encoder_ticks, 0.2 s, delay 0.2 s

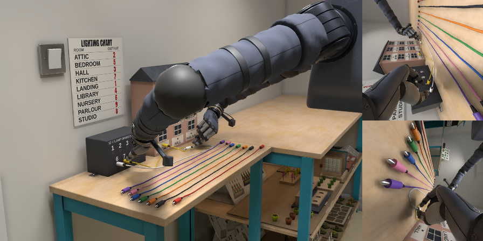R joints 69 31 -102 45 -22 69 5, 613 -149 805, 47 60 -64, -79 62 0, 1, tips 15 35 124, 16 60 125, 6 44 74, -10 40 66, -21 39 60. L joints 55 62 -84 100 -103 6 112, 588 236 854, 77 2 -64, -8 99 -7, 4, tips 15 -33 124, 16 -61 125, 7 -44 74, -10 -41 66, -21 -39 59. Torso joints 703. Base. Camera -183 1057 1199, 57 -79 -21, -81 -58 -1
2828,2396,892,2558,1800,2829,2106,1,15,35,124,16,60,125,6,44,74,-10,40,66,-21,39,60,2669,2757,1095,3180,872,2120,3319,4,15,-33,124,16,-61,125,7,-44,74,-10,-41,66,-21,-39,59,703,0,0,2048

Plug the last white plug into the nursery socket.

2814,2368,895,2504,1799,2854,2090,0,15,37,124,16,57,125,6,44,74,-10,40,66,-21,39,59,2669,2757,1094,3180,875,2119,3318,5,15,-32,124,15,-61,125,7,-44,74,-10,-41,66,-21,-39,59,703,0,0,2048
